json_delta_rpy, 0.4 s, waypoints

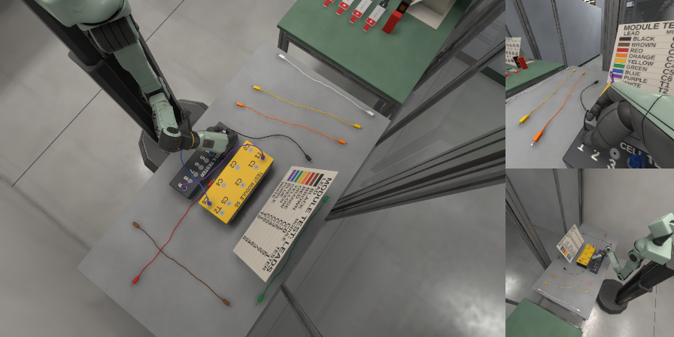R 411 61 116, -17 58 -80, 96 28 0, 12, tips 19 34 148, 21 78 150, 8 52 85, -13 48 79. Base. Camera 761 -192 1289, -14 17 -98, 76 65 0

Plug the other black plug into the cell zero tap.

{"arm": {"position": {"x": 20.7, "y": 9.6, "z": 50.6}, "rotation": {"roll": -3.7, "pitch": -8.9, "yaw": 4.4}, "grip": 0.13, "thumb": {"thumb_x": 0.0, "thumb_y": -1.4, "thumb_z": 0.0}, "index": {"index_x": -0.1, "index_y": 1.5, "index_z": 0.0}, "middle": {"middle_x": 0.0, "middle_y": 0.1, "middle_z": 4.8}, "ring": {"ring_x": 0.0, "ring_y": 0.1, "ring_z": 1.2}}}
